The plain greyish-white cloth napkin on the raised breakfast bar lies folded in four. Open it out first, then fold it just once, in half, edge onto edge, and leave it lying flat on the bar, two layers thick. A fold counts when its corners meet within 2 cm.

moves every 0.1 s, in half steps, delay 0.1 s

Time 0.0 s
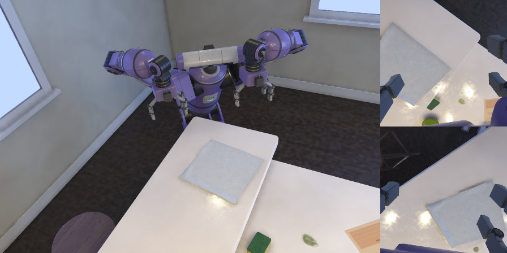C541 R453720522500600500595500532128e394681577 L545713525500600500595500532128e601678583

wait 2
L500502496498500500500
L499504490496502502500
L497506484492504503500
L496508478488504505500
L496508472486504505500e507502507
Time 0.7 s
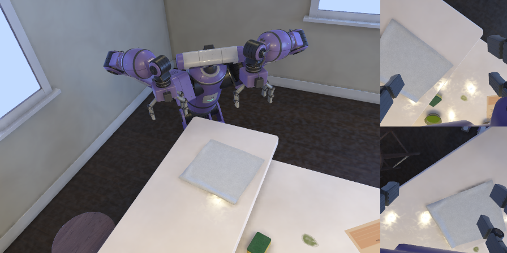C541 R453720522500600500595500532128e394681577 L545714523498600495595503530128e602679583

L497510466482506505500e509502509
L495510459478508504500e511506507
L494510455475510506500e513510507
L492506449471512508500e517510509
L492504445467514507500e519512510
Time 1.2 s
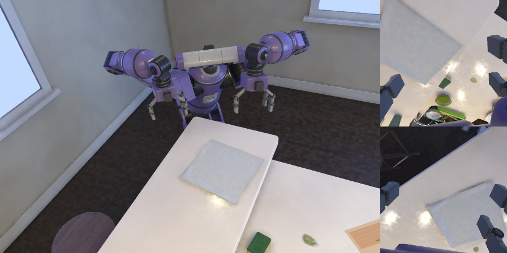C541 R453720522500600500595500532128e394681577 L543717510491596474597514520128e605681585

L491500443463518505500e519512512
L491496441461520505500e521514514
L489488441457522505500e521514514
L485482443455524504500e523516516
L482476446452526502500e525518516
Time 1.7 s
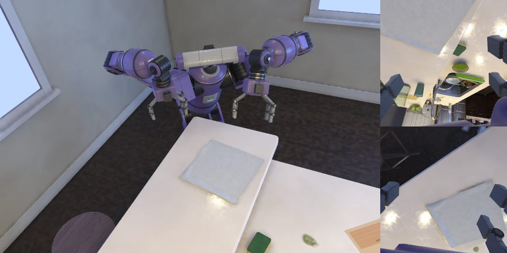C541 R453720522500600500595500532128e394681577 L540715495479580444598521493128e610684588

L478468454448528502500e525518518
L471462462446532500500e526518520
L468458473444536497500e524520520
L463450487442538495500e526522522
L457448505440540495500e526524522
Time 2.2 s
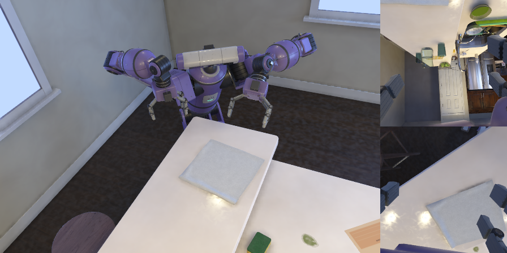C541 R453720522500600500595500532128e394681577 L533706486461550423591509459128e615688591

L450446522438542495500e524520524
L449448540436544493500e524520526
L450440548427544484500e520520520
L461422539407542462500e513518509
L469414534388536445500e508514501
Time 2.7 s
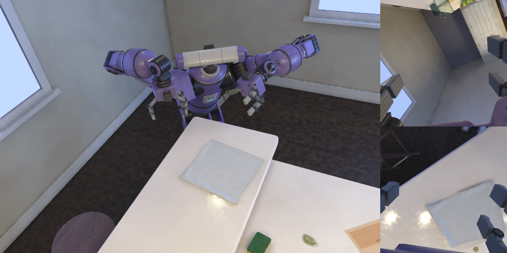C541 R453720522500600500595500532128e394681577 L519687495430504429562453437128e622694597

L473426540378532440500e504510496
L471446556377530436500
L475472558379526436500
L480494555381524438500
L486518549383524438500e499510486
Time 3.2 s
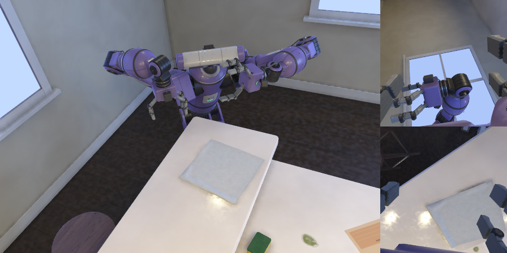C541 R453720522500600500595500532128e394681577 L512675507411485457510401512128e623696597

L492538544385524439500e497502490
L499556540389526439500e497504488
L509572533393530439500e499506488
L524586524399532438500
L537596513407534438500
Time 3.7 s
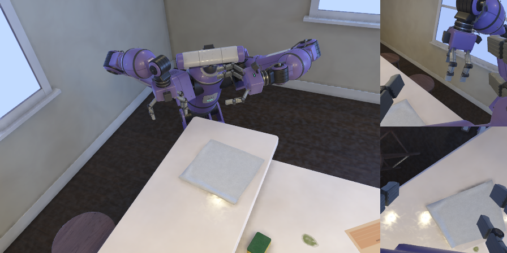C541 R453720522500600500595500532128e394681577 L513689518402511486484469593128e623698594

L548600504415538439500
L560600497423542440500e495502488
L573596492431542440500
L583592489441542441500
L591586485449544442500
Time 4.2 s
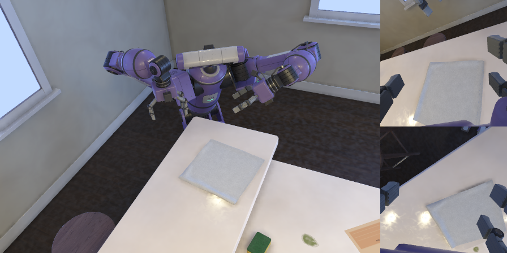C541 R453720522500600500595500532128e394681577 L529716518417556496524542587128e622700591

L596576482456544444500
L600566480464542447500
L602556484472538448500
L599546486478536450500
L595536488484534455500
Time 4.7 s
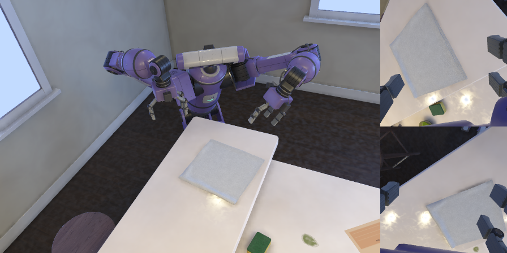C541 R453720522500600500595500532128e394681577 L555734514451587496575544550128e622701589

L591530491489532459500
L585522493493528461500
L577516496497524466500
L568510497498520470500
L560506499500518474500e498504494
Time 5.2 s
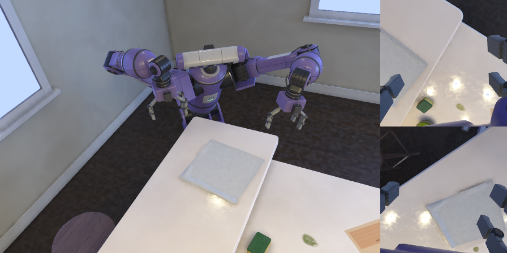C541 R453720522500600500595500532128e394681577 L578741512482598498596518524128e622701588

L550504500502514478500e500508494
L540502499501510482500
L530500500501508486500
L520502502503506492500
L510500501500504496500
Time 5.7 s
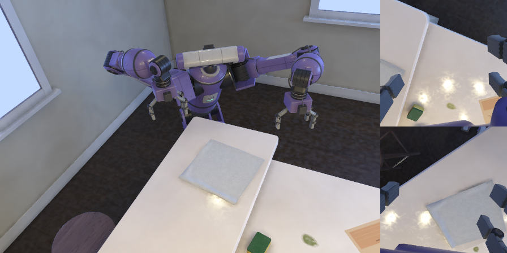C541 R453720522500600500595500532128e394681577 L590742512499600500599501512128e622702587

hold
L500500500500500498500
hold
L500500500
hold
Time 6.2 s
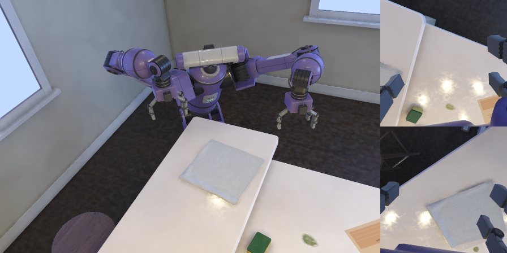C541 R453720522500600500595500532128e394681577 L591742512500600500599500511128e621702587

R498500498
R495502494500504496500
R489506489501506492500
R485510483501508490500
R482514476501512488500
R482518470501514484500
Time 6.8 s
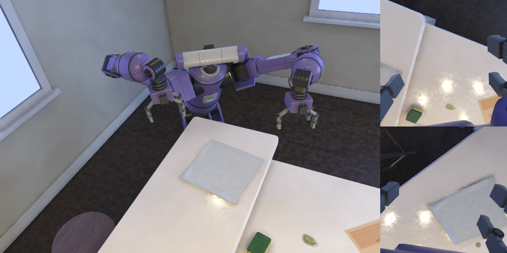C541 R451721519506600500596494527128e390685575 L591742512500600500599500511128e621702587

R485524465503514482500e468556471
R487532461506514480500e471564462
R494540455508514481500e476570454
R506546452510512481500e482572444
R522554452511512483500e493574435
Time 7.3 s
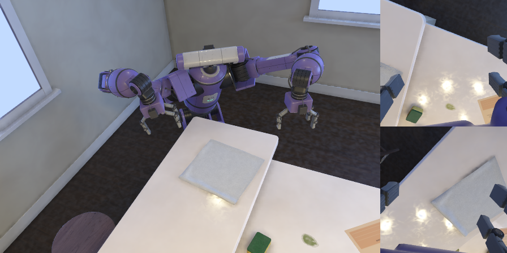C541 R448730508525597503596475513128e382700567 L591742512500600500599500511128e621703587

R538556449513510485500e506574428
R554560450513506487500e519574417
R574556452513504491500e535564413
R592558457514502495500e549554412
R607548465512498499500e568542407
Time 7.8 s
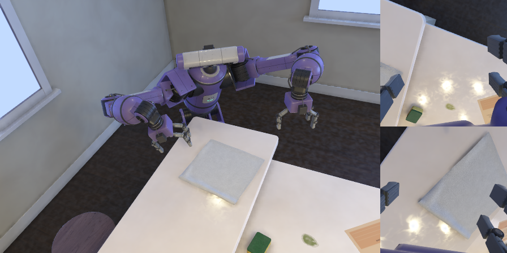C541 R462746495537592514593463502128e385720546 L591742512500600500599500511128e621703587

R618544475508496503500e577528414
R626538484505494506500e589514421 Le500502498
R629532494501492512500e598502428
R626526500497492516500e603488436 Le500494504
R622520508493494517500e604476448 Le500496504
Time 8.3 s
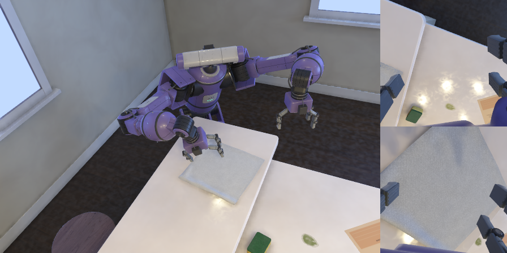C541 R499757489527594522596471506128e414726518 L591742512500600500599500511128e621702587

R611516511491494517500e604470458 Le500500502
R601510512489494517500e603460470
R589510513486496519500e596458482 Le502506498
R577506512484498519500e585458491
R565504509483500517500e579462496
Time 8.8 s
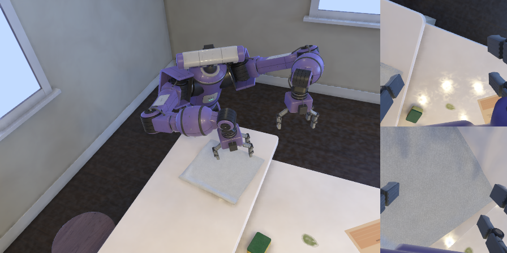C541 R523760492509599515599489512128e437718511 L591742512500600500599500511128e621702587

R554500504483500515500e568458503
R542500503485500513500e556464506
R530500502487500509500e542470507
R522498502491500507500
R514496499494500504500
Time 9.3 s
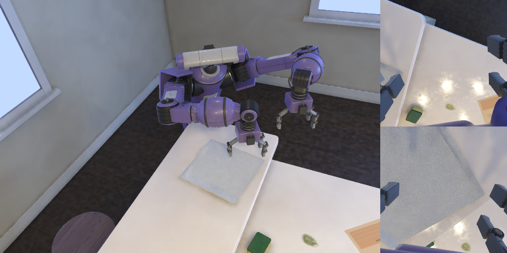C541 R536761493496600501599504512128e455708511 L591742512500600500599500511128e621703587

R506500500
hold
R500500500500500500500
hold
hold
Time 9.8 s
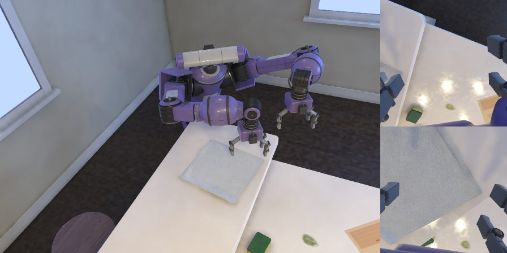C541 R537760493495600499599505512128e458707512 L591742512500600500599500511128e621703587

R498504498500500500460
R498506498500500500460
R498506498500500500460
R500506496
R498508496500500500460
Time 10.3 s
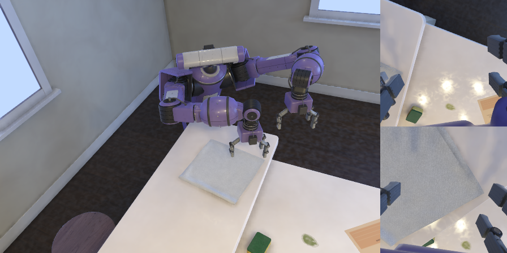C541 R537761493495600499599505512119e458708511 L591742512500600500599500511128e621703587

R498508496500500500460
R498506496500500500460
R500506496500500500463
R500508498
R498508498
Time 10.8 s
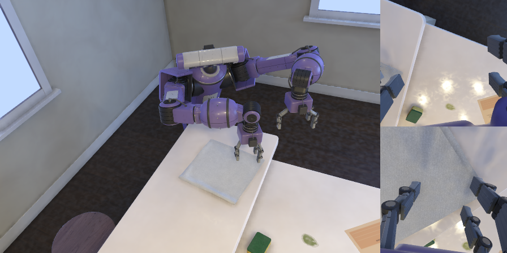C541 R536763492495600499599505512068e458709511 L591742512500600500599500511128e622703587

R498506496
R498506496
R500514498
R500520500
R500520500
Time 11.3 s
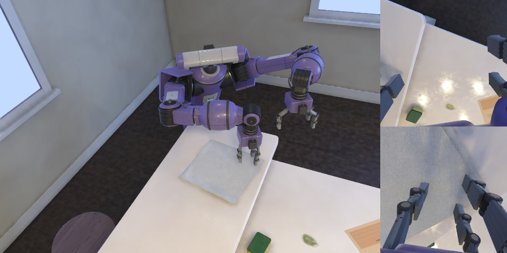C541 R536766491495600499599505512051e458710511 L591742512500600500599500511128e622703587

R500516500
R500514500
R500512500
R500510500
R500508500
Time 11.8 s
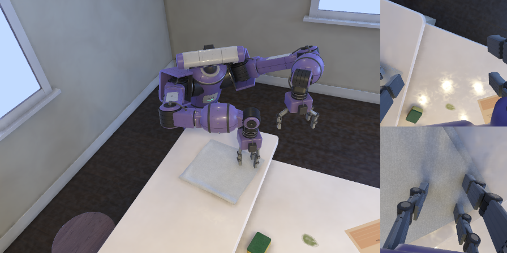C541 R536770491495600499599505512051e457712510 L591742512500600500599500511128e622703587

Re500494502
hold
hold
hold
R498502500
R496500500
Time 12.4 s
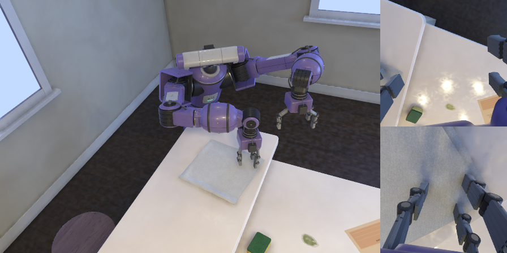C541 R536770491495600499599505512051e457711510 L591742512500600500599500511128e621703587

R492500499
R486500499
R480500496
R476500496
R474500496
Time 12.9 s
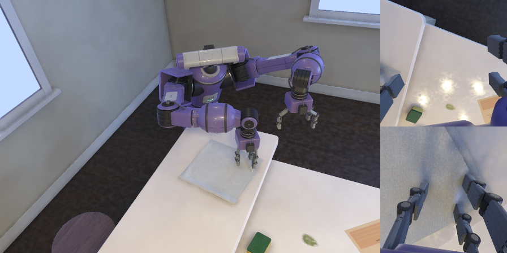C541 R533770491495600499599505512051e454711510 L591742512500600500599500511128e621703587

R476500498
R486500499
R494500500
hold
hold
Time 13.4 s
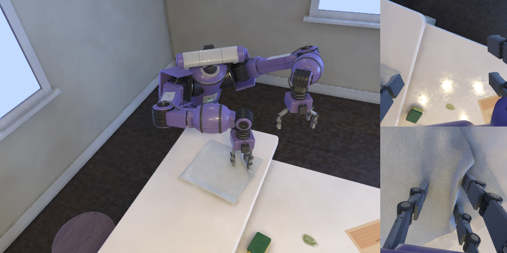C541 R529770490495600499599505512051e450711511 L591742512500600500599500511128e621703587

R498500500
R494500500
R490500499
R488500497
hold
R498500500
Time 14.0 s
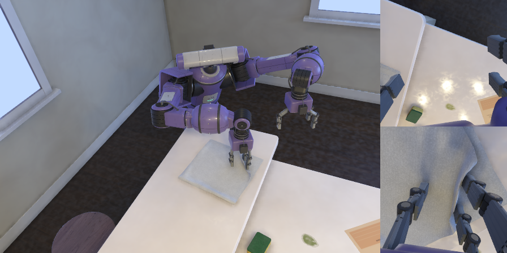C541 R527770490495600499599505512051e448711511 L591742512500600500599500511128e621703587

hold
hold
R498500500500500500460
R498500500500500500460
R496500500500500500460
R494500500
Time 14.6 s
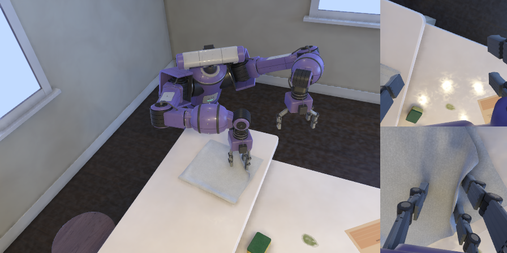C541 R526770490495600499599505512051e448711511 L591742512500600500599500511128e621703587

R492500497
R492500497500500500460
R492500499500500500468
R494500500
R494502500
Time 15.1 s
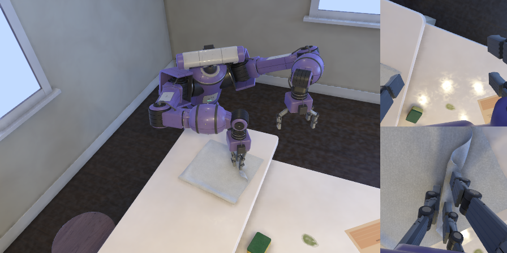C541 R524770490495600499599505512011e446711511 L591742512500600500599500511128e621703587

R494504500
R494504500
R496502500
R498502500
R498502500
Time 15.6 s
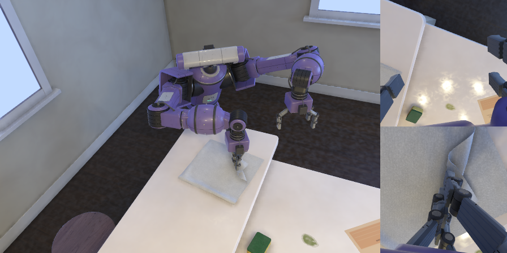C541 R523771489495600499599505512000e445712511 L591742512500600500599500511128e621703587

hold
R498498500
R498490500
R496482500
R498486500
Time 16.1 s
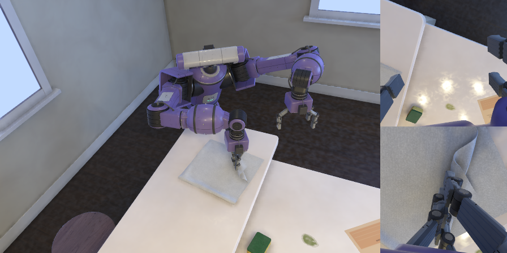C541 R522770489495600499599505512000e444711511 L591742512500600500599500511128e621703587

hold
hold
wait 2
R502494500500500500540
R502488500500500500540
R506490500500500500540
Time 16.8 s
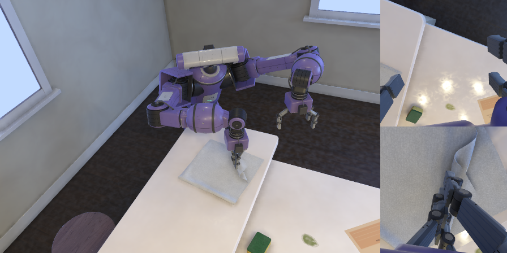C541 R522768489495600499599505512000e444711511 L591742512500600500599500511128e621703587

R508494501500500500540
R510498501500500500540
R508500501500500500540
R506504500500500500527
R504508500
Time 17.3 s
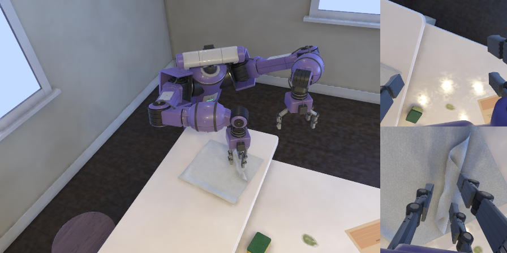C541 R524766490495600499599505512050e446710511 L591742512500600500599500511128e621703587

R502512500
R500514500
R500514500
R500510500
R502506500
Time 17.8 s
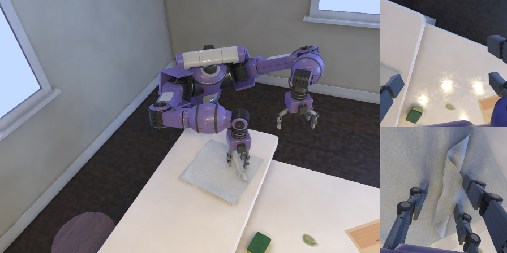C541 R525770490495600499599505512051e446712511 L591742512500600500599500511128e621703587

hold
hold
hold
R502500502
R506500502
R512500501
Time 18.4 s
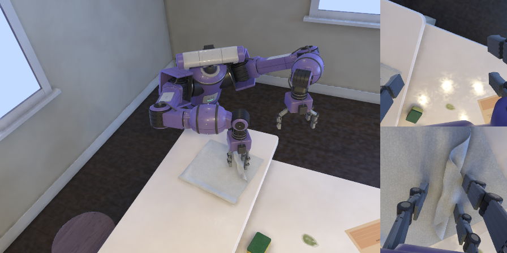C541 R525770490495600499599505512051e447712511 L591742512500600500599500511128e621703587

R514500501
R516500501e514492501
R516500501
R512500503
hold
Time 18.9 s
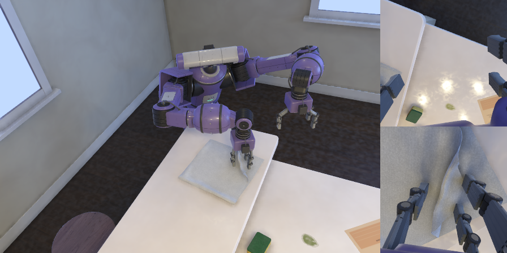C541 R529770490495600499599505512051e450711511 L591742512500600500599500511128e621703587

hold
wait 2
R508500501500500500477
R516500501
R514502501
R508502501
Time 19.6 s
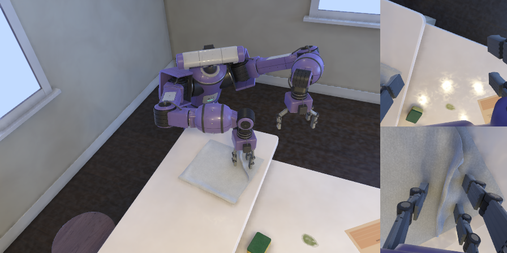C541 R531770490495600499599505512050e452711510 L591742512500600500599500511128e621703587

hold
R500500500
hold
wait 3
R496502500500500500490
R494502500500500500490
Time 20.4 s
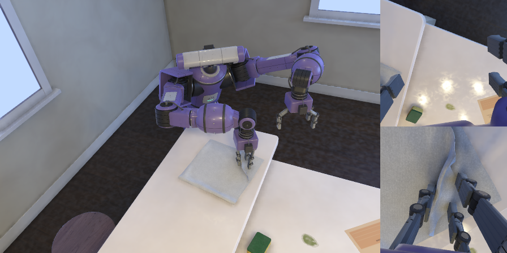C541 R532770490495600499599505512028e453711510 L591742512500600500599500511128e621703587

R494504500500500500490
R496504500
hold
R498504500500500500490
hold
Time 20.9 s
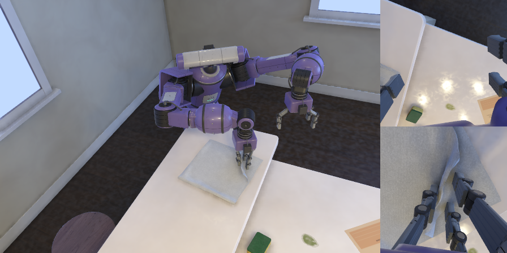C541 R531771490495600499599505512018e452711510 L591742512500600500599500511128e622703587

hold
R500502500500500502496
hold
hold
R498500498500500500493
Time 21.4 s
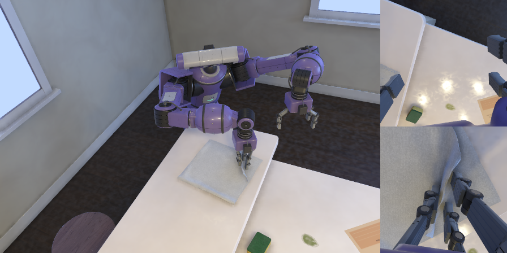C541 R531771491495600499599505512014e452711510 L591742512500600500599500511128e621703587

R498500498500500500493
R498500500
R498500500500500500495
R498502500
R498502500
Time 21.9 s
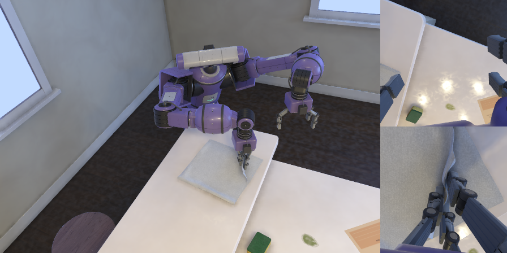C541 R530771490495600499599505512000e452711510 L591742512500600500599500511128e621703587

R498500500
R498496500
R498490500
R496484500
R492478499
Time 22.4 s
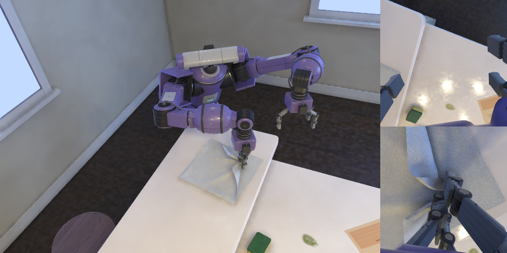C541 R530770490495600499599505512000e451711510 L591742512500600500599500511128e621703587

R492476499
R494484500
hold
hold
hold
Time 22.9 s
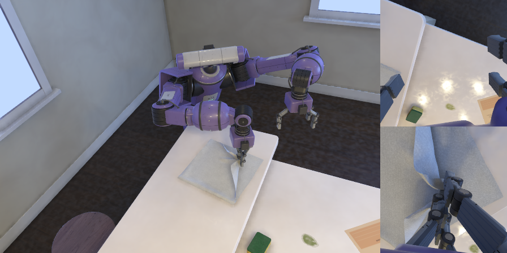C541 R528766490495600499599505512000e450709511 L591742512500600500599500511128e621703587

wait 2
R486492497 L479506490500500502460
R470484496 L456512478500500502460
R456478494 L434516467500500502460
R448476492 L425518462
R446478492 L421524464500500504460e466500451
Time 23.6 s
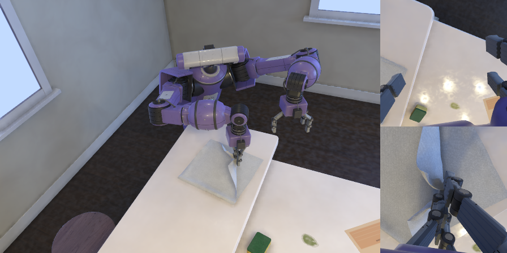C541 R521762489495600499599505512000e442708513 L580744507499600500599501512112e616703578

R448482494 L419526463498500504460e465500455
R448488496 L418528467498500502464e464502455
R448492494 L418532469500500502500e462508453
R448498494 L418532471e460508455
R450498492 L420532471498500504500
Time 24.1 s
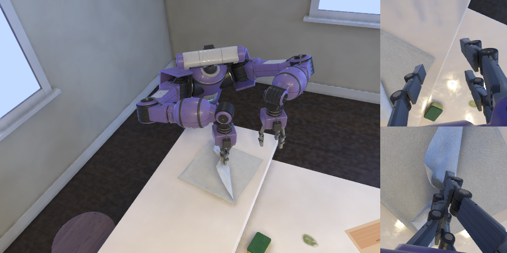C541 R508759488495600499599505512000e432708515 L560751499497600500599503512054e608704568

R454498494e465494515 L424530472
R460496495 L434526477
R470496496 L451520484500500502500
R480500498 L469514489
R492500499 L485506493
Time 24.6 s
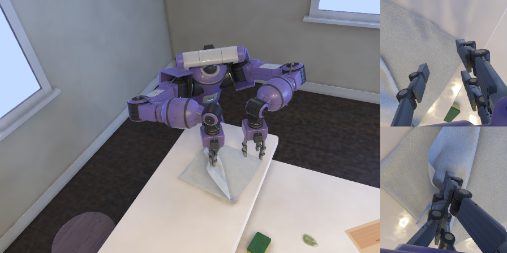C541 R497758486495600499599505512000e423707519 L541759492495600500599505512052e597707557

L496502498
R500498500
hold
hold
hold
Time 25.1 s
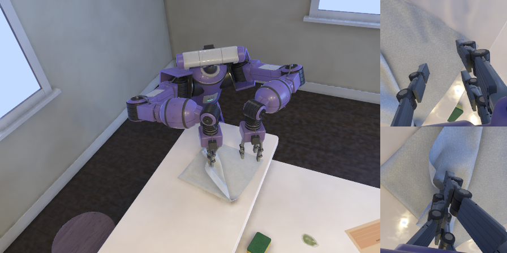C541 R496758486495600499599505512000e422707520 L539760491495600499599505512052e596707556

L496506500
L492512497
L490516497
L490516497
L490516497
L492514497
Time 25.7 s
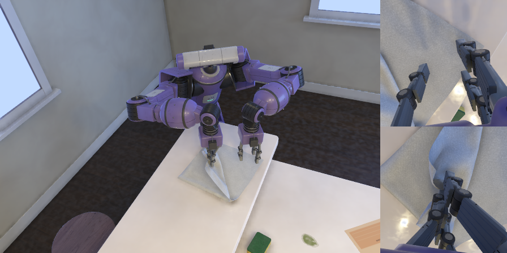C541 R496758486495600499599505512000e422707520 L537763491495600499599505512052e595709555

L494518500
L498522500
L500522500
L500516500
L500512500
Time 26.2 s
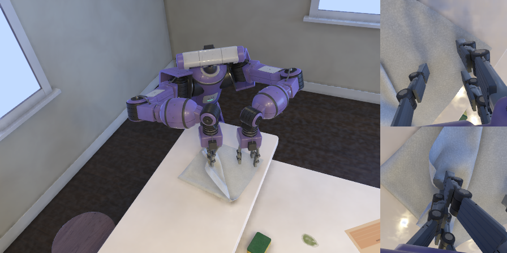C541 R496758486495600499599505512000e422707520 L536768490495600500599505512052e595711554

L500510500
L502510500
L502508500
L500506500
hold
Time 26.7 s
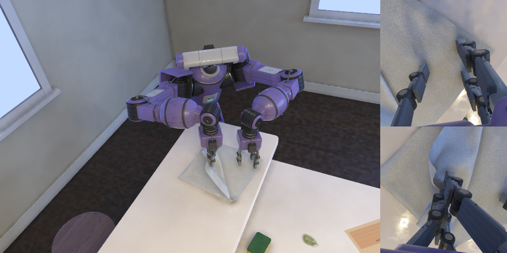C541 R496758486495600499599505512000e422707520 L536770490495600499599505512052e595712554

hold
L500502500
L498500500
L492500499
L486500499e490490497
L480500496e485492493
